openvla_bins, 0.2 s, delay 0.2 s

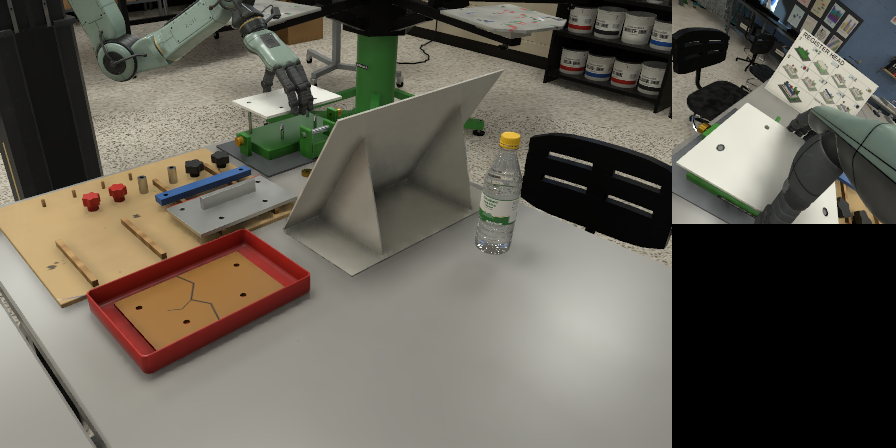R -118 -297 1444, 6 85 52, 66 35 -66, 115, tips 19 -20 143, 27 133 145, 6 133 146, -16 133 142. Base. Camera 1502, 1 -86 -51

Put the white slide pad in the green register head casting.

128 136 133 128 128 128 255 128 128 128 128 128 128 128 128 128 128 128 128 128 128 128
